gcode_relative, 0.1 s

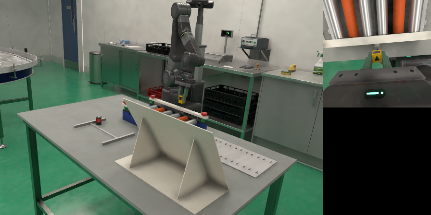R 252 248 138, 18 0 -98, 0 -100 0, 25. Base. Camera 1420 1218 569, -68 -66 -31, -71 71 6

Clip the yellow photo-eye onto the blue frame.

G91 G1 X0.0 Y0.0 Z-4.6 A0.0 B0.0 C0.0 S10.5
